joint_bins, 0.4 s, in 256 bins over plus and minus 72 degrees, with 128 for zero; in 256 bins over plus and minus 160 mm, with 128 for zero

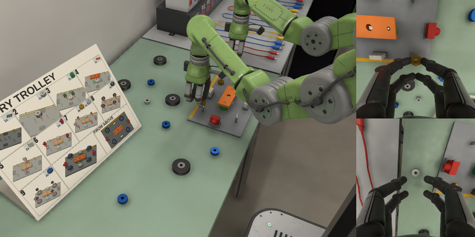R joints 23 -7 49 60 135 128 11, 476 -367 64, 1 0 -100, -18 98 0, 34, tips 18 -25 146, 18 25 146, -18 25 147, -18 -25 147. L joints -31 22 13 70 130 133 74, 503 -57 69, 0 2 -100, -3 100 2, 16, tips 18 16 146, 18 -16 146, -18 -6 143, -18 6 143. Torso joints 817. Base. Camera 197 725 785, 31 -65 -69, -90 -44 0

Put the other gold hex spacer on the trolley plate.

128 128 126 128 130 125 130 69 128 128 128 128 128 128 128 128 128 128 128 128 126 130 126 127 130 125 135 3 128 128 128 128 128 128 128 128 128 128 128 128 128 128 128 128
